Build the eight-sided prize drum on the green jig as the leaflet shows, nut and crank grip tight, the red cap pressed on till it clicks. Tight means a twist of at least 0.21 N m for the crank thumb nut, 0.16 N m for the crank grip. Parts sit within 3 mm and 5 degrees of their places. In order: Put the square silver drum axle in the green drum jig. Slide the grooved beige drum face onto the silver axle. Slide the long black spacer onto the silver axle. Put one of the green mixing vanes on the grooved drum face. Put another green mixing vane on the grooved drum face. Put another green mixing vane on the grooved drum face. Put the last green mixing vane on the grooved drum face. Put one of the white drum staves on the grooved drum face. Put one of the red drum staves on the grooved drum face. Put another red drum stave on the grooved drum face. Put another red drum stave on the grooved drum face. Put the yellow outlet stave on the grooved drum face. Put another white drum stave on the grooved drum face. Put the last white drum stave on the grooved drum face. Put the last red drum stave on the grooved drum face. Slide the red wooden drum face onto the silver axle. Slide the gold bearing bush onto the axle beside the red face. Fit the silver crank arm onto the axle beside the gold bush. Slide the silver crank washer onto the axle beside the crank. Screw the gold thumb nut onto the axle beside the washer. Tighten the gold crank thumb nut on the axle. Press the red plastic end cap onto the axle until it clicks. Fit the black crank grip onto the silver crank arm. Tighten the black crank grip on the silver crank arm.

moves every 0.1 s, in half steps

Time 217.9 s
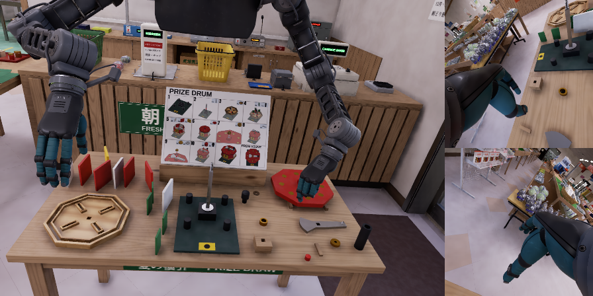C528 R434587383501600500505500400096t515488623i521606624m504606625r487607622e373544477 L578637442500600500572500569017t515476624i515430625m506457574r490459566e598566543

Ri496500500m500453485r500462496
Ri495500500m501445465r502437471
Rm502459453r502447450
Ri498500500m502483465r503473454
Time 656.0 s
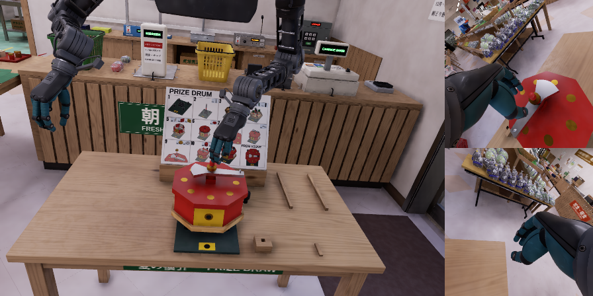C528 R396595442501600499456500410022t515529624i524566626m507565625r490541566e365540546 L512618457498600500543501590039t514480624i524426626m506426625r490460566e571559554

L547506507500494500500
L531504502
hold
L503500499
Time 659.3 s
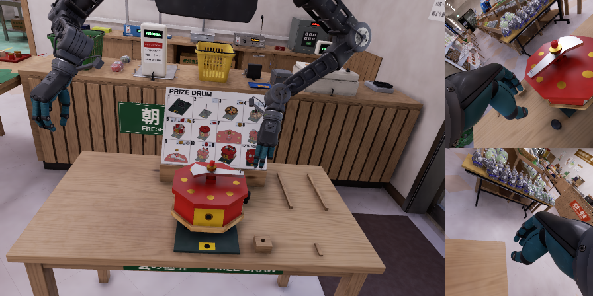C528 R396595442501600499456500410022t515529624i524566626m507565625r490541566e365540546 L545627472499600499518501598039t514480624i524426626m506426625r490460566e617531535

L526540531501486498500
L515548530499488497500
L511554532499486497500
L502558529500486500500
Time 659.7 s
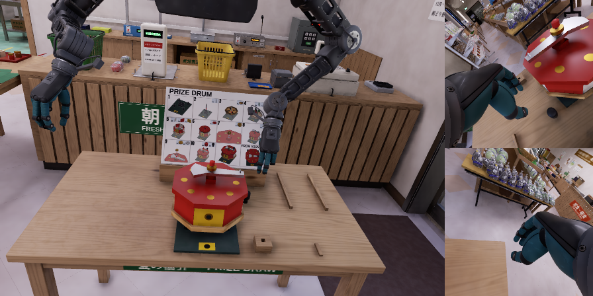C528 R396595442500600499456500410022t515529624i524566626m507565625r490541566e365540546 L548636477500600499510501600039t514480624i524426626m506426625r490460566e613534542

L490558522500486500500e458540529
L480560518500486500500e451544524
L476562516499486497500e445546523
L472568516501488498500
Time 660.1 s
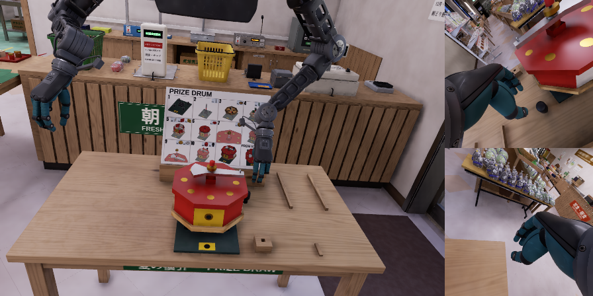C528 R396595442500600499456500410022t515529624i524566626m507565625r490541566e365540546 L545648481500600499500501600039t514480624i524426626m506426625r490460566e603543548

L466570510500488500500
L471558506
L479540504
L493518500
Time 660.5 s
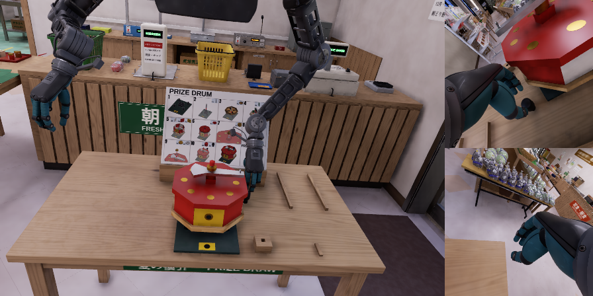C528 R396595442500600499456500410022t515529624i524566626m507565625r490541566e365540546 L539661483500600499494501600039t514480624i524426626m506426625r490460566e592551550

L498506499
hold
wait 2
L500510500
L503522499
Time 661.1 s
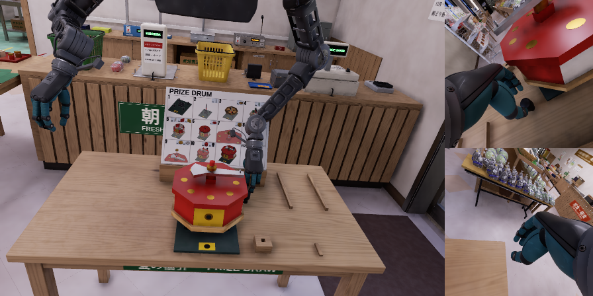C528 R396595442501600499456500410022t515529624i524566626m507565625r490541566e365540546 L539662483500600499495501600039t514480624i524426626m506426625r490460566e591552549

L503534499
L503536499
L500534500
L500526500
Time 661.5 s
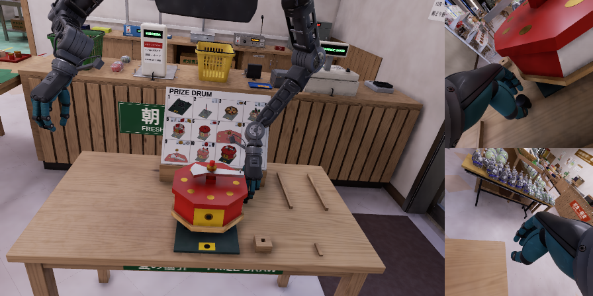C528 R396595442500600499456500410022t515529624i524566626m507565625r490541566e365540546 L540668482500600499495501600039t514480624i524426626m506426625r490460566e587555548

L500516500
hold
hold
Lt501493500i500506500m500505500
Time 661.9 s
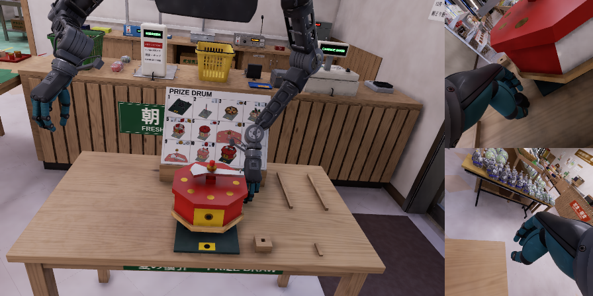C528 R396595442500600499456500410022t515529624i524566626m507565625r490541566e365540546 L540670482500600499495501600039t514480624i524426626m506426625r490460566e585555548

hold
Li500506500m500505500
Lt500495500i500506500m500505500
Lt500496500i500506500m500505500
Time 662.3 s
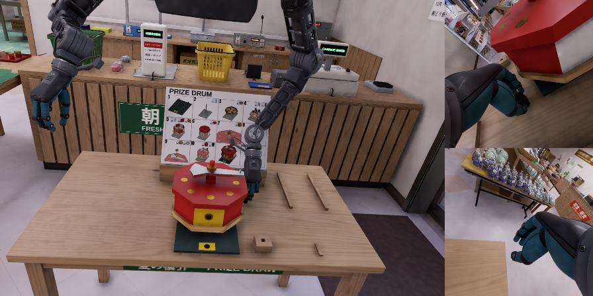C528 R396595442501600499456500410022t515529624i524566626m507565625r490541566e365540546 L540670482500600499495501600025t515473625i524434626m506432625r490460566e585555548

Lt499500500i500506500m501500500
Lt500496499i499502499m500501499
Lt501489497i499504498m500504498r500500498
Lt502485496i499505498m499506498r500500497
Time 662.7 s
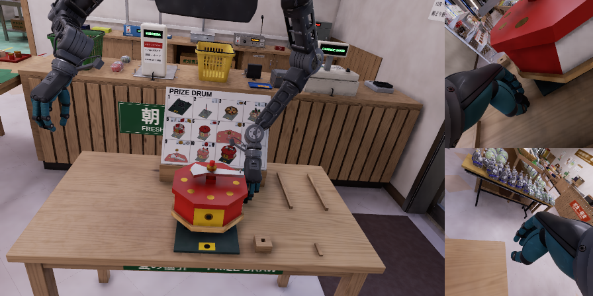C528 R396595442500600499456500410022t515529624i524566626m507565625r490541566e365540546 L540670482500600499495501600023t515472624i524436625m506433625r490460565e585555548

hold
Lt501488497r500500497
Li499506498m500506498r500500497
L500492500
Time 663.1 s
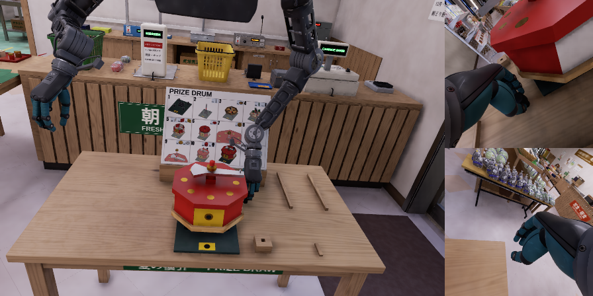C528 R396595442500600499456500410022t515529624i524566626m507565625r490541566e365540546 L540670482500600499495501600022t515472624i524436625m506433625r490459561e585555548

L500480500r500500497
L505460503e532480505
L512436512e548464512
L515412514r500499498e557452517
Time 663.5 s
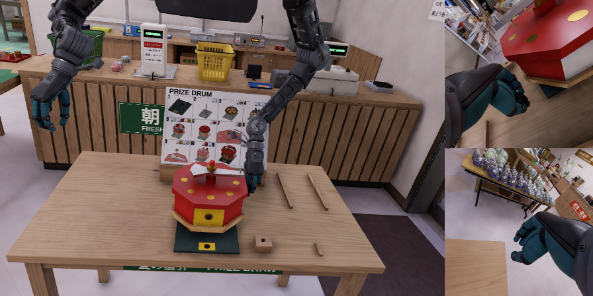C528 R396595442501600499456500410022t515529624i524566626m507565625r490541566e365540546 L541660484500600499495501600022t515472624i524436625m506433625r490459559e591551549

L512400512498500499500e557446517
L500396496t501486496i499507498m500507498r500499498e552452507
L491396481t501485496i499508498r500499499e541462497
L480400463t501483495m500508497e530478488
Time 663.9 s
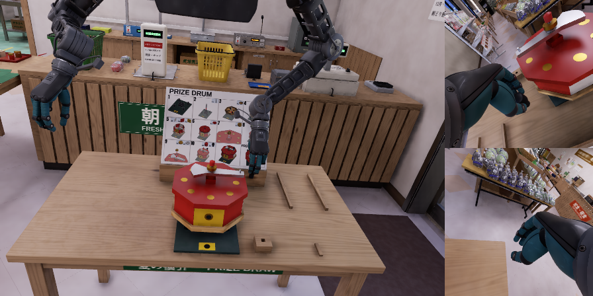C528 R396595442501600499456500410022t515529624i524566626m507565625r490541566e365540546 L541639482500600498494502600022t515472624i524436625m506433625r490458556e602542551

L472408453498500499500i498508498r500499499e517494482
L464418442t502483495
L458426433t501489497i499506498m500506498
L457436426
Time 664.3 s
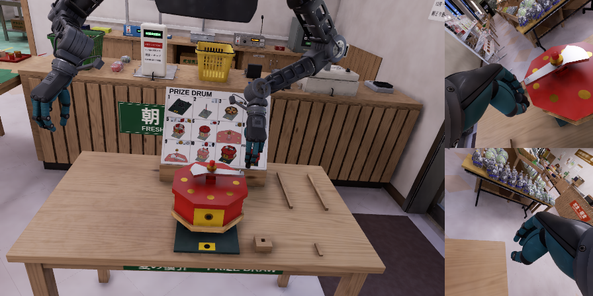C528 R396596442500600499456500410022t515529624i524566626m507565625r490541566e365540546 L535625472501600498494502600022t515472624i524436625m506433625r490457556e603543547

L458448425
L466464436i499505499
L475482453
L487496474
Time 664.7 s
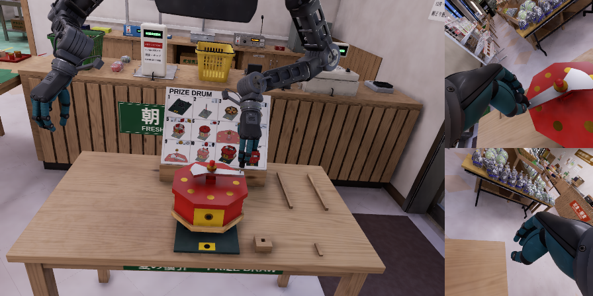C528 R396595442500600499456500410022t515529624i524566626m507565625r490541566e365540546 L527617459501600498494502600022t515472624i524436625m506433625r490457556e597551540

L495502488
hold
L500500500
hold
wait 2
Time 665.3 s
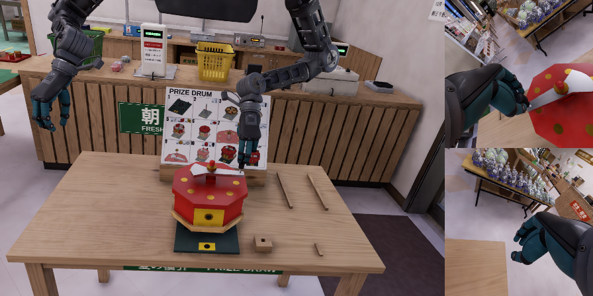C528 R396595442501600499456500410022t515529624i524566626m507565625r490541566e365540546 L527617458501600498494502600022t515472624i524436625m506433625r490457556e597552540

L498502499499500497500
L497504501500500496500
L496506500500500496500
L497506498500500496500
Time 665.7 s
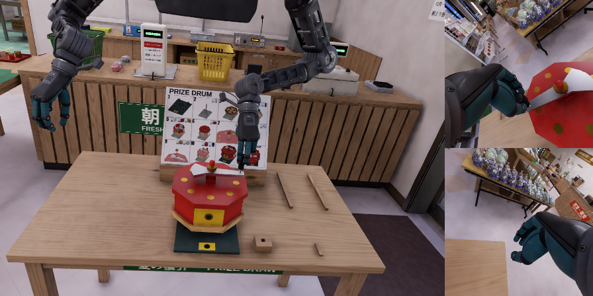C528 R396595442500600499456500410022t515529624i524566626m507565625r490541566e365540546 L527618458504600498494502600022t515472624i524436625m506433625r490457556e595552540

L498506499500500496500
L497506501
L499508502e501500494
L500510500
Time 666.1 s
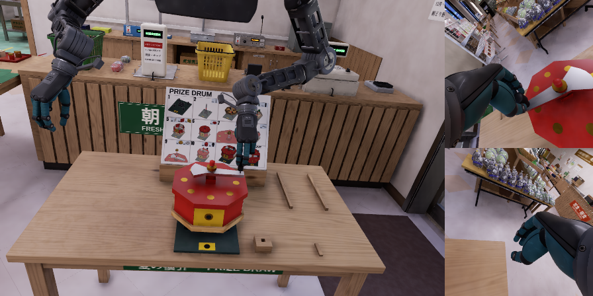C528 R396595442500600499456500410022t515529624i524566626m507565625r490541566e365540546 L526619458505600498494502600022t515472624i524436625m506433625r490457556e594553539

L503510499
L500510500
L500510500
hold
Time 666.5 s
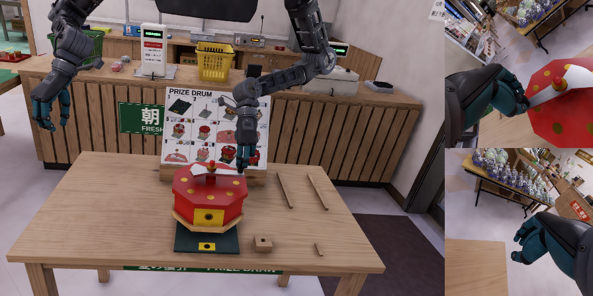C528 R396595442501600499456500410022t515529624i524566626m507565625r490541566e365540546 L527621458505600498494502600022t515472624i524436625m506433625r490457556e594554539

L500504500t503487497i498506498
Lt503485496i498507498m500507498
Lt503483496i499508498
Lt503483495i499508498m500508497
hold
L502502501501510503500t503485496i499507498
L506500501502528508500t502486496m500507498
